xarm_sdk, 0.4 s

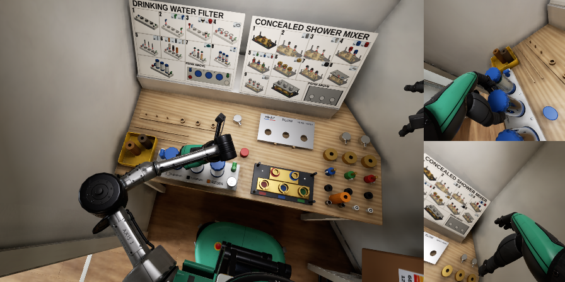R 585 -208 466, 21 0 -98, 98 0 21, 96, tips 15 -12 123, 21 106 124, 4 106 125, -13 107 122, -28 104 102. L 399 318 176, 0 0 -100, 19 -98 0, 50, tips 15 -13 125, 24 -78 126, 6 -79 127, -10 -40 66, -22 -39 60. Base. Camera 204 191 1023, 30 9 -95, 25 -97 -1
right.set_servo_cartesian([585.1, -207.8, 465.5, 168.1, 0.2, 90.0])
right.set_gripper_position(850)
right.move_thumb(15.0, -12.0, 123.1)
right.move_index(21.1, 105.7, 124.2)
right.move_middle(4.0, 106.2, 125.3)
right.move_ring(-12.5, 106.7, 121.6)
right.move_little(-28.2, 104.4, 102.2)
left.set_servo_cartesian([399.1, 317.5, 176.2, -179.9, 0.2, 10.8])
left.set_gripper_position(446)
left.move_thumb(15.0, -13.0, 124.8)
left.move_index(23.7, -78.1, 125.9)
left.move_middle(5.9, -78.6, 126.5)
left.move_ring(-9.6, -40.5, 66.1)
left.move_little(-21.7, -38.7, 59.7)
base.move(0.0, 0.0, 0.0)

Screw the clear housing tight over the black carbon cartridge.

right.set_servo_cartesian([585.2, -207.8, 465.4, 168.1, 0.2, 90.0])
left.set_servo_cartesian([400.5, 317.4, 175.1, -180.4, 0.1, -26.3])
left.set_gripper_position(292)
left.move_thumb(19.0, -56.7, 110.8)
left.move_index(21.9, -59.2, 120.9)
left.move_middle(5.9, -57.0, 117.9)
left.move_ring(-9.6, -40.4, 61.9)
left.move_little(-20.1, -38.7, 55.5)
base.move(-0.1, 0.0, 0.0)
